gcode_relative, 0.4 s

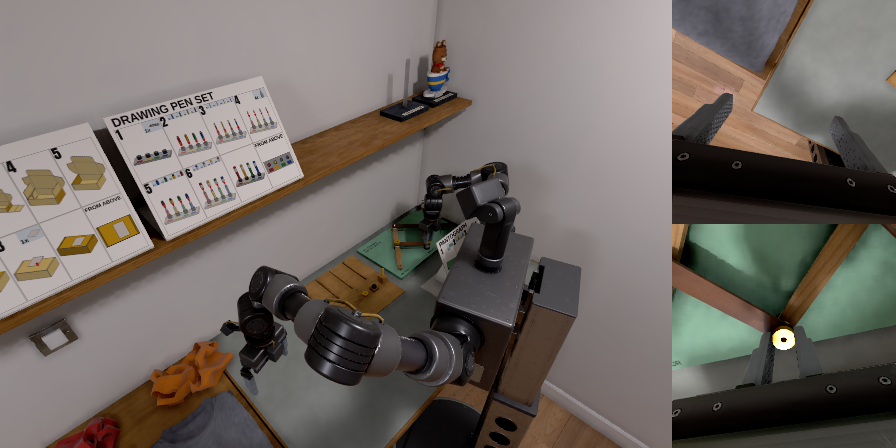R 355 -569 67, 0 0 -100, -30 -95 0, 23. L 446 448 360, 0 0 -100, 0 -100 0, 110. Base. Camera 7 826 1201, 42 -69 -59, -87 -49 -4

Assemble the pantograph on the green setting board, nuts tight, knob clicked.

T1 G91 G1 X0.6 Y1.1 Z0.0 A-0.1 B0.0 C-15.8 S0.5
